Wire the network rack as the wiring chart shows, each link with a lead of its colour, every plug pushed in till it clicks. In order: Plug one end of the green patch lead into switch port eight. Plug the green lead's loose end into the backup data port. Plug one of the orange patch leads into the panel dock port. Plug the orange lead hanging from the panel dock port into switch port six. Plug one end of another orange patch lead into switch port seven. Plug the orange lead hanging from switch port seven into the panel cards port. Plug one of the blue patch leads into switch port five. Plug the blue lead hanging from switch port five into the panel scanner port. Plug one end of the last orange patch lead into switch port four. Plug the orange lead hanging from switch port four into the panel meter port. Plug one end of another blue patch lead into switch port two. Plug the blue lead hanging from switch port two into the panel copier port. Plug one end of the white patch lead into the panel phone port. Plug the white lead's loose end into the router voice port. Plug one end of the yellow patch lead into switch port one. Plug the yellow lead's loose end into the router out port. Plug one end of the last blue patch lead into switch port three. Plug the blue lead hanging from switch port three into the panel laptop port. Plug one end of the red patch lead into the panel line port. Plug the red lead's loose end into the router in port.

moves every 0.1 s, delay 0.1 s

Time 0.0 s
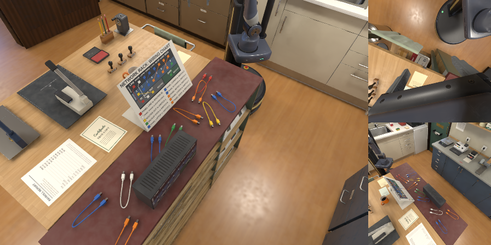C556 R525720634500600500599500516110e603688653

hold
B501501499
B504505497
B507510493
R502499499 B511515489
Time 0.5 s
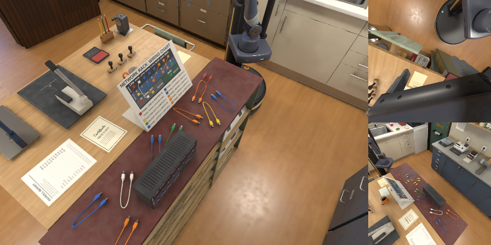C556 R526720634500600500599500515110e604688652

B515520486
B518525483
B521529479
B525533476
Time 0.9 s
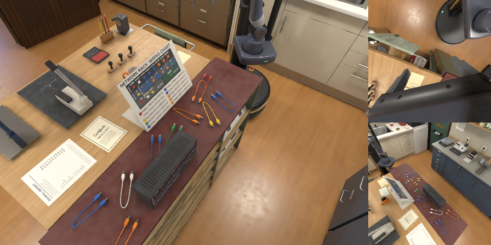C556 R535720633500600500599500511110e612688648

B529537473
B531541471
B534545468
B536547466
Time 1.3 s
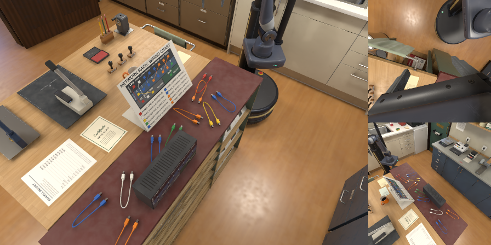C556 R550720631500600500600500502110e628688640

B539550463
B540552462
B542554461
B544556459
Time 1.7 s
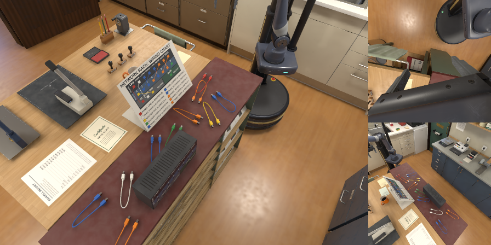C556 R570720626500600500600500491110e648688627

B545557458
B546559457
B545559458
B545558458
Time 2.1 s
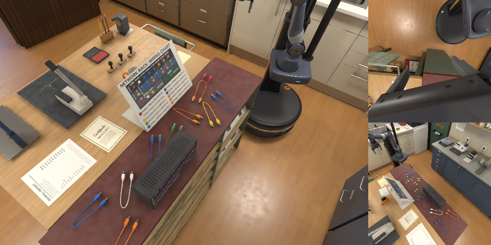C556 R592720617500600500598500479110e669688609

B545558457
B545558458
B543555460
B542554461
